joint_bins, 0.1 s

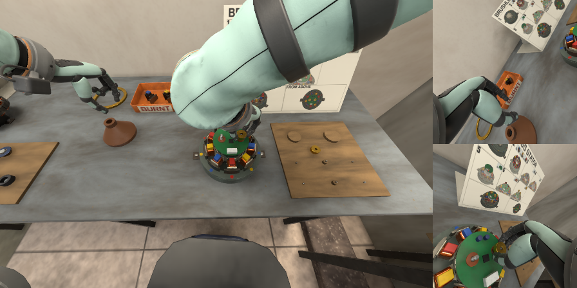R joints 156 32 -115 116 138 -93 173, 428 -38 947, -1 0 -100, 64 -77 -1, 18, tips 15 24 104, 21 55 105, 5 54 105. L joints 120 106 -85 132 112 -74 61, 465 274 1002, 0 0 -100, -97 26 0, 16, tips 13 -19 104, 13 -59 105, 6 -36 62. Torso joints 138. Base. Head 3 41. Camera 215 7 1231, 54 4 -84, 6 -100 -1

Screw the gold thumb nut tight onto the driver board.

136 116 114 118 151 133 127 9 127 128 129 128 128 128 128 128 128 128 127 128 128 127 128 129 51 128 128 128 128 128 128 128 128 128 129 128 128 128 128 128
